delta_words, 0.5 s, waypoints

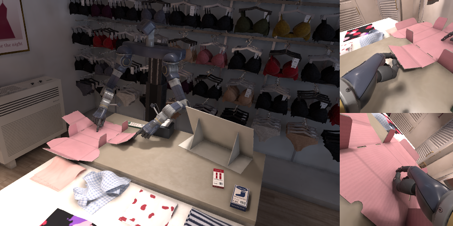R -432 820 1479, -10 98 -16, -21 -18 -96, 0, tips 33 78 94, 29 110 122, 5 41 64, -9 37 59, -22 37 55. L -124 784 1338, -40 88 24, 57 4 82, 0, tips 32 -78 95, 31 -110 121, 5 -40 64, -10 -37 59, -22 -38 55. Base. Camera 820, 3 41 91, 100 -7 0

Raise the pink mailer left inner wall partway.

R right 1 down 10 away 2 tipaway 2t500500500i501491502m500500501r500500500l500500500 L left 41 up 66 away 20 tipnear 4 tipright 6t500500501i499500500m500500501r500500500l500500501 B500500500
